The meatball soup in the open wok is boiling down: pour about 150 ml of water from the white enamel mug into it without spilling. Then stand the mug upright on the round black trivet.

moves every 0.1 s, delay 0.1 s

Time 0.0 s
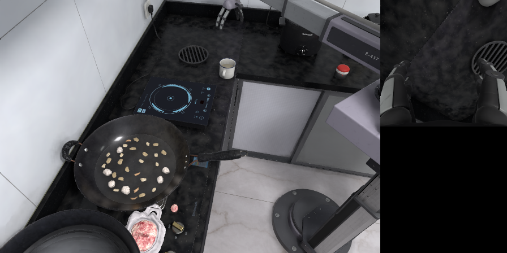C550 R547700612500600500416500446126t518426647i518574647m482574647r482426647e561639592

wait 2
R500500499500501501500
R500500497499502501500
R500500495498503502500
R500500494498504503500
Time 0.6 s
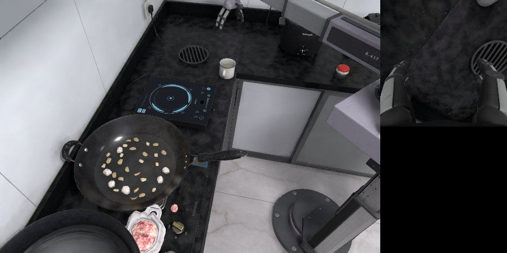C550 R547700611498600499414498448126t518426647i518574647m482574647r482426647e562639591

R500500493498505503500
R500499491497506504500
R500499490496507504500
R501499489495508505500
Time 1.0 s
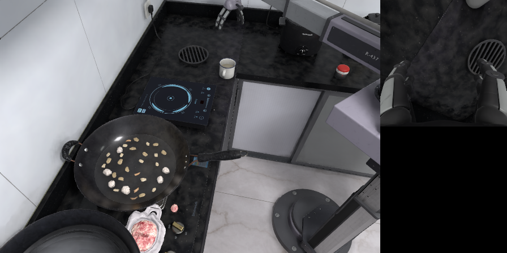C550 R547700607493600495411491456126t518426647i518574647m482574647r482426647e565639590

R501498488495509505500
R501498487495510506500
R500497485494511506500
R500496484493511507500
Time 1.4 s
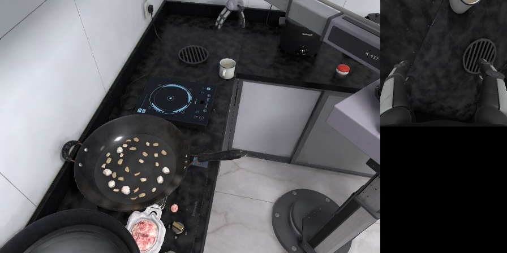C550 R547699602484598489406481470126t518426647i518574647m482574647r482426647e570639587

R500495483492512507500
R500494483492512507500
R500493482491513507500
R501492482490513507500
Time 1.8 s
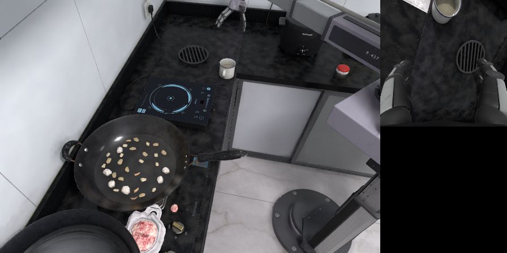C550 R546697594471594482405469490126t518426647i518574647m482574647r482426647e577639584

R501491482490513507500
R500490481489513507500
R500489481489513507500
R501488482488513507500
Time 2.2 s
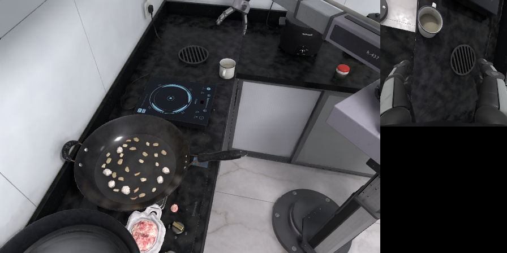C550 R546693586458587475409460513126t518426647i518574647m482574647r482426647e584639580

R501487481487513507500
R501486481487512506500
R500485482487512506500
R501484482486512507500
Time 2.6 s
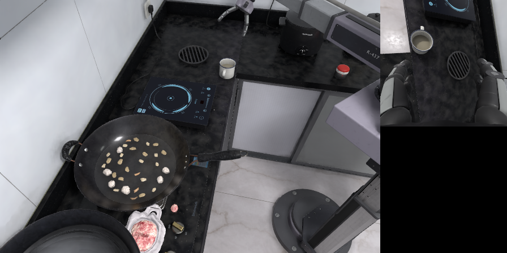C550 R546687578445578469418457537126t518426647i518574647m482574647r482426647e592639576

R502483482486512507500
R503482483486511506500
R503481484485511506500
R503481485485510506500
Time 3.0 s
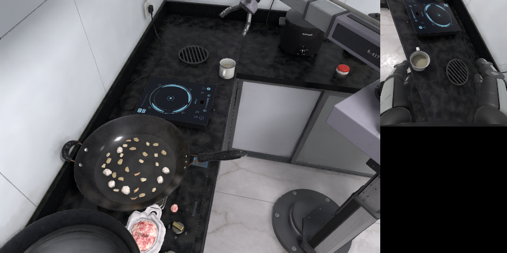C550 R547679571433565464430460559126t518426647i518574647m482574647r482426647e599639571

R504481485486509506500
R505481485486508505500
R505481486485508505500
R505481488486507505500
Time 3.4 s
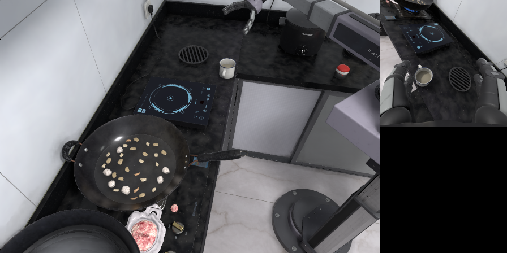C550 R548671565424552461441469575126t518426647i518574647m482574647r482426647e606639566

R505481489487507505500
R506482489487506505500
R506482489487505504500
R505483490488504504500
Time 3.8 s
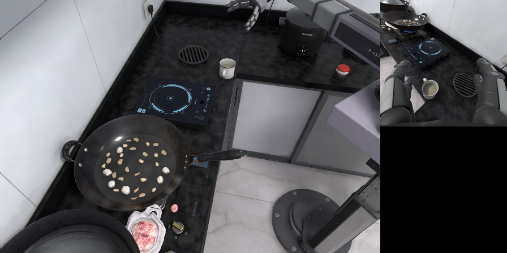C550 R550663560417539460450481584126t518426647i518574647m482574647r482426647e611639562

R504484492489504504500
R504485492490504504500
R504486493491503503500
R504488493492503503500
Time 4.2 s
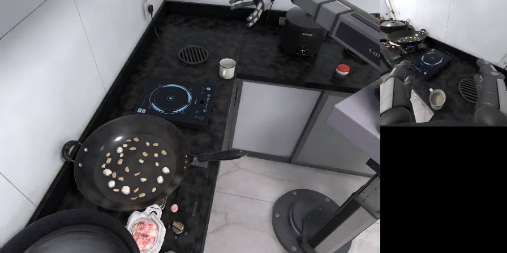C550 R552657557413529459455491589126t518426647i518574647m482574647r482426647e615639559

R504489494492502502500
R503490495493502502500
R502493497495501502500
R502495498497501501500
